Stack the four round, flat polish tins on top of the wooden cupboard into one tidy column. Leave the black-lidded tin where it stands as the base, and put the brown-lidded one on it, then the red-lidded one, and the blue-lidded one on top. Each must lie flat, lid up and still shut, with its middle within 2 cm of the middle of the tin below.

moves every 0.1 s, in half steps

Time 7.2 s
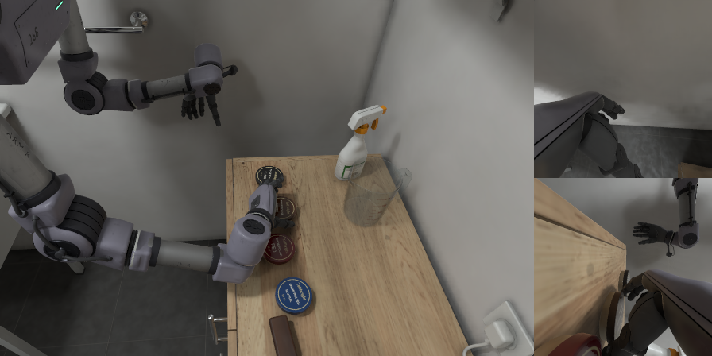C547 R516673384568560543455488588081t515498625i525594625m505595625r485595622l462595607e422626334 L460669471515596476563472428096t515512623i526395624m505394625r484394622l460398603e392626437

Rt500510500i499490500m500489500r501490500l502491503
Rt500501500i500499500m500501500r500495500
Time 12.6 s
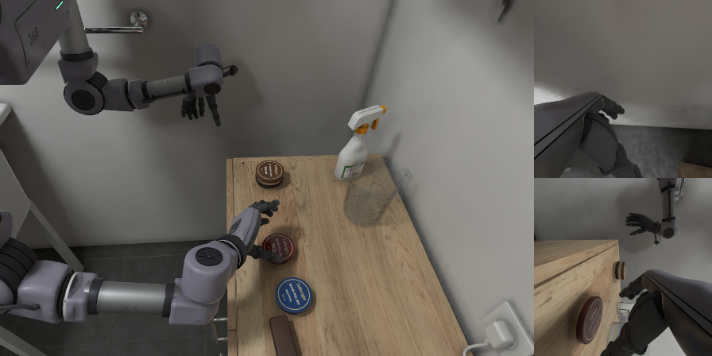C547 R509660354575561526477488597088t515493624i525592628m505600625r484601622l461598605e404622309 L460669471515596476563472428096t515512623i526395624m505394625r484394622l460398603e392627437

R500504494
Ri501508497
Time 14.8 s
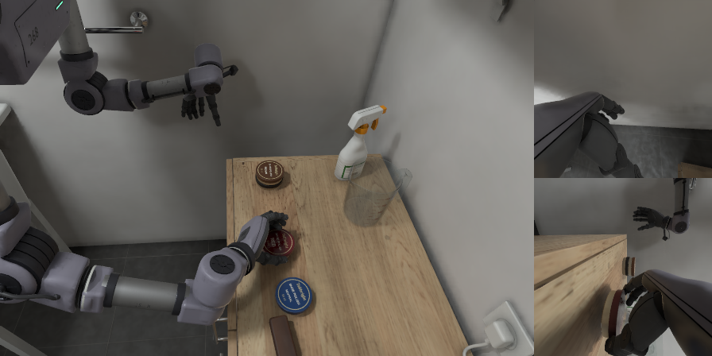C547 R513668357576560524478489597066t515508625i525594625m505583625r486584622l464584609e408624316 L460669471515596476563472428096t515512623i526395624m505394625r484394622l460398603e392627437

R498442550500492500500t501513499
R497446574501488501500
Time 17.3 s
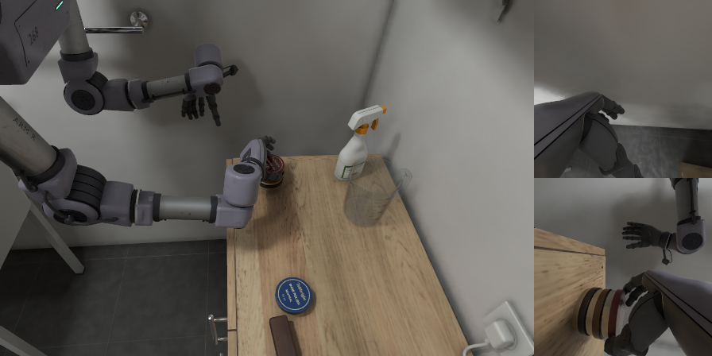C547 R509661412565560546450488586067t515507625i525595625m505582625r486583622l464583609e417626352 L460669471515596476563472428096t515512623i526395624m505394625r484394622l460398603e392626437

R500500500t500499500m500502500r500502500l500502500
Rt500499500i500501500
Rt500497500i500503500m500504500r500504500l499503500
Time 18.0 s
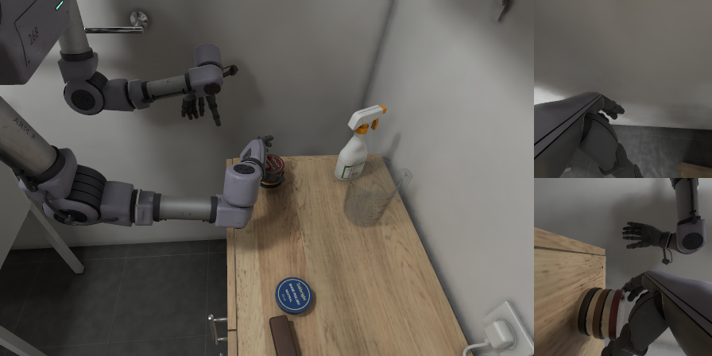C547 R509662412565560546450488586091t515495625i526604625m505597625r485597622l462596606e417626352 L460669471515596476563472428096t515512623i526395624m505394625r484394622l460398603e392627437

Ri500502500
R500490497t500501500i500499501m500499500r500500499l500500501
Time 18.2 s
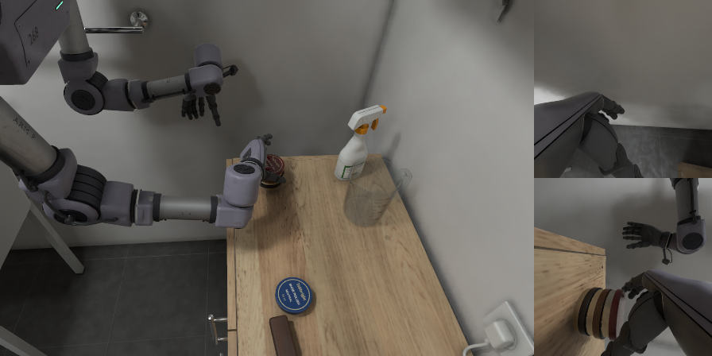C547 R509662412565560546450488586096t515491624i526605624m505603625r484602622l461599605e417626352 L460669471515596476563472428096t515512623i526395624m505394625r484394622l460398603e392627437

R500470494i500497501m500498500l501498502
R502460477l500498501
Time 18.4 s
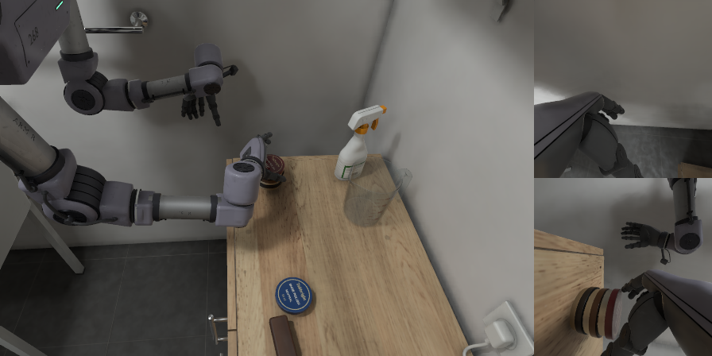C547 R509660412565560546450488586096t515492624i526605625m505601625r484601622l461599605e417626352 L460669471515596476563472428096t515512623i526395624m505394625r484394622l460398603e392627437

R505462447499498501500i500498500
R509472419497496503500i500501499
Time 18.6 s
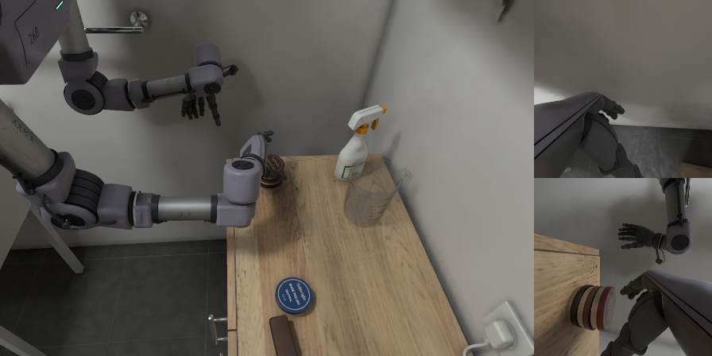C547 R510655407565561546450488586091t515493624i525598627m505601625r484600621l461597606e417626348 L460669471515596476563472428096t515512623i526395624m505394625r484394622l460398603e392627437

R512482402496496504500
R510494398496496504500
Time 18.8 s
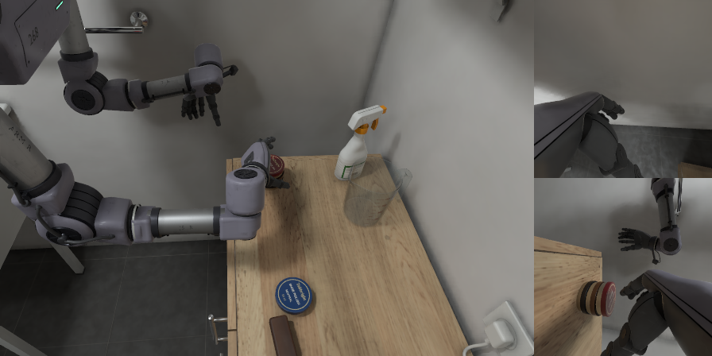C547 R511653396563562546449489585091t515493624i525596627m505601625r484600621l461598605e419626339 L460669471515596476563472428096t515512623i526395624m505394625r484394622l460398603e392627437

R510500398499494504500
R510504398497494503500
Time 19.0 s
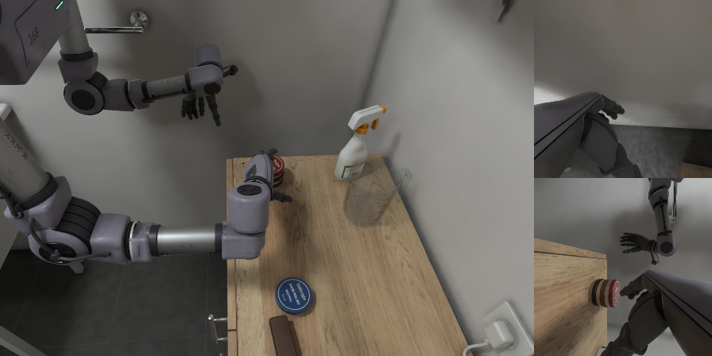C547 R512653386561564547447489584090t515493624i525596627m505601625r484600621l461598605e421626330 L460669471515596476563472428096t515512623i526395624m505394625r484394622l460398603e392627437

R513504395496496504500
R510506395496496504500
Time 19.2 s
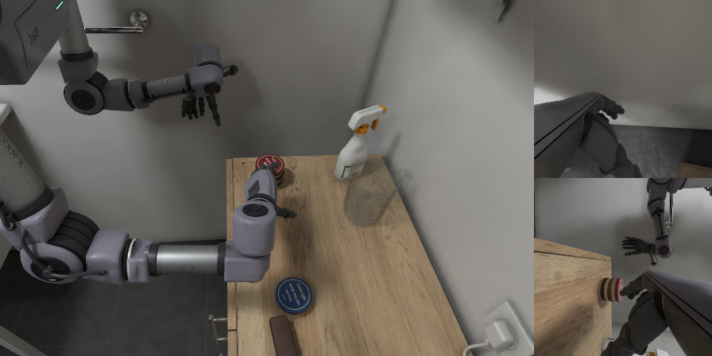C547 R512653377560565547446489583090t515493624i525596627m505601625r484600621l461598605e423624321 L460669471515596476563472428096t515512623i526395624m505394625r484394622l460398603e392627437

R510508401496496504500
R510510398496496504500
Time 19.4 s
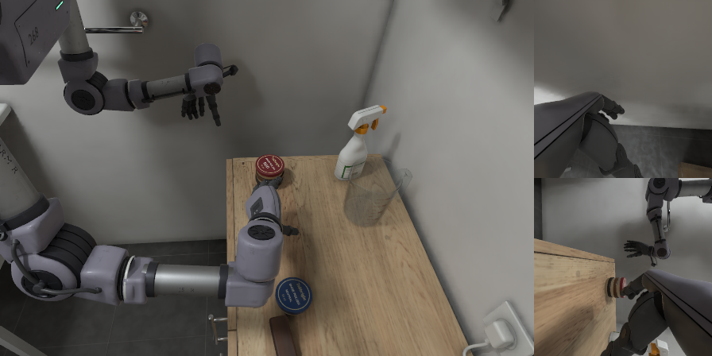C547 R514654363557567548444489582090t515493624i525596627m505601625r484600621l461598605e425621314 L460669471515596476563472428096t515512623i526395624m505394625r484394622l460398603e392627437

R512510399496496504500
R510510398496494504500
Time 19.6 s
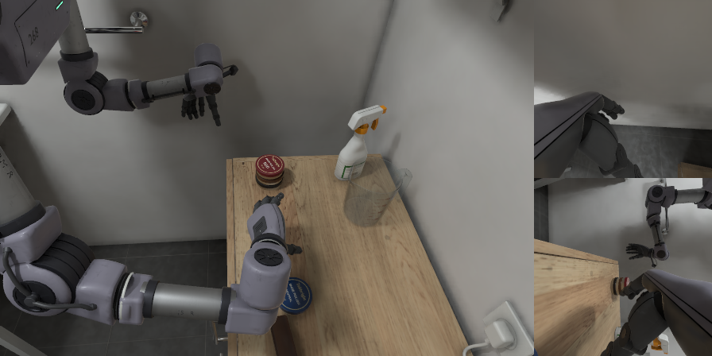C547 R514655355556568548443489582090t515493624i525596627m505601625r484600621l461598605e428618308 L460669471515596476563472428096t515512623i526395624m505394625r484394622l460398603e392627437

R510512398496494504500
R510514401496496504500
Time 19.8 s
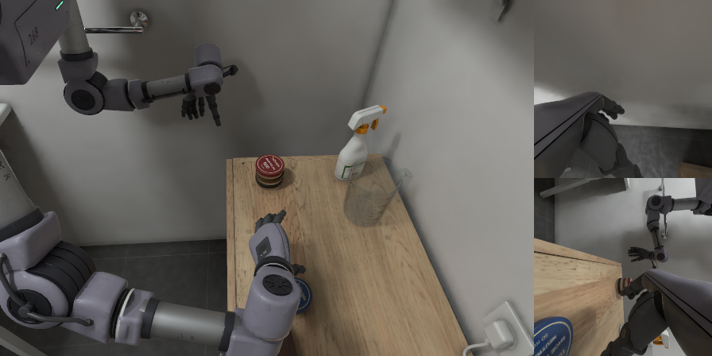C547 R516656341553569549441489580090t515493624i525596627m505601625r484600621l461598605e431615303 L460669471515596476563472428096t515512623i526395624m505394625r484394622l460398603e392627437

R509516410494498503500
R507514430496498502500
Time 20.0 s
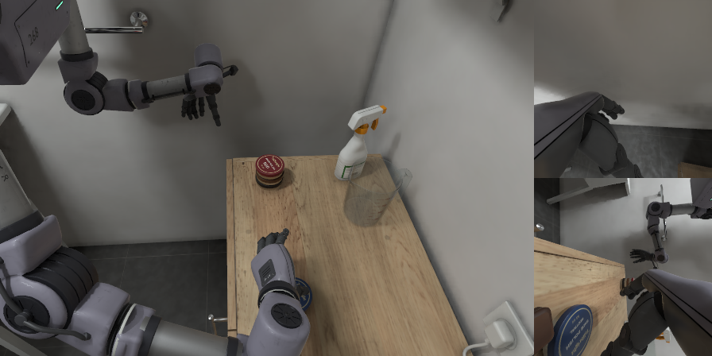C547 R517658331552571548441489580090t515493624i525596627m505601625r484600621l461598605e433612299 L460669471515596476563472428096t515512623i526395624m505394625r484394622l460398603e392627437

R505514447497498503500
R504512469
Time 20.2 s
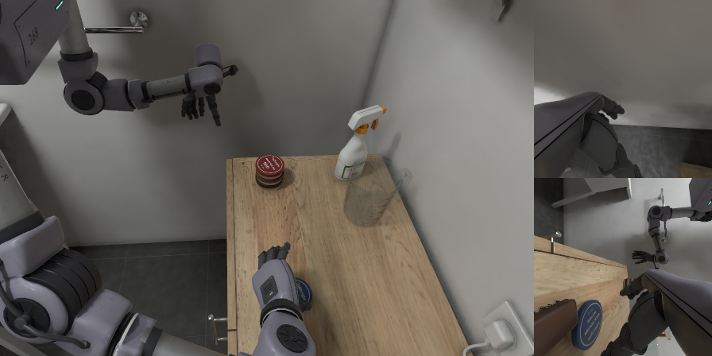C547 R517659325551571548440489579090t515493624i525596627m505601625r484600621l461598605e436610297 L460669471515596476563472428096t515512623i526395624m505394625r484394622l460398603e392627437

R502506486
hold
